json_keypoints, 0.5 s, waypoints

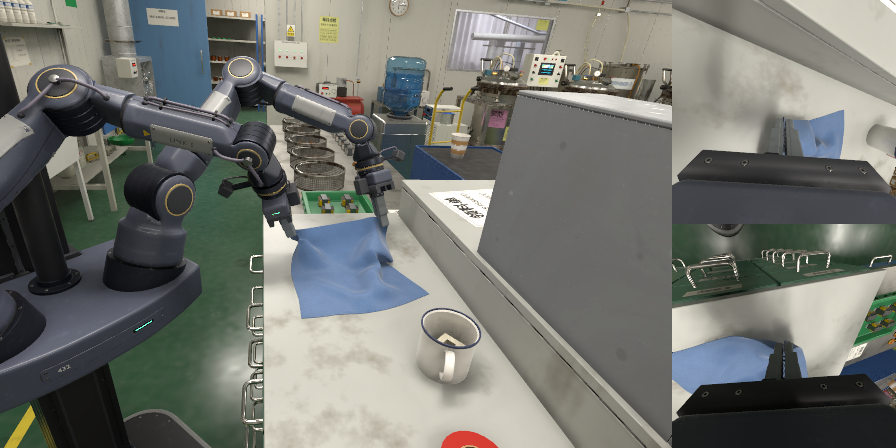R 301 348 79, 1 43 -90, -68 66 31, 2. L 427 543 72, 42 -7 -90, 75 -53 39, 2. Camera 790 -213 456, -50 75 -43, 82 57 6
{"right": {"points": [300.3, 296.4, 187.6, 308.4, 340.5, 75.7, 293.4, 355.0, 82.5]}, "left": {"points": [377.1, 551.8, 180.5, 435.7, 537.4, 76.3, 419.2, 548.9, 67.7]}}

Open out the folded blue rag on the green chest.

{"right": {"points": [269.1, 322.4, 152.5, 271.3, 367.4, 40.8, 256.4, 380.3, 47.6]}, "left": {"points": [327.6, 589.0, 136.2, 395.4, 565.3, 39.6, 381.3, 575.1, 29.3]}}
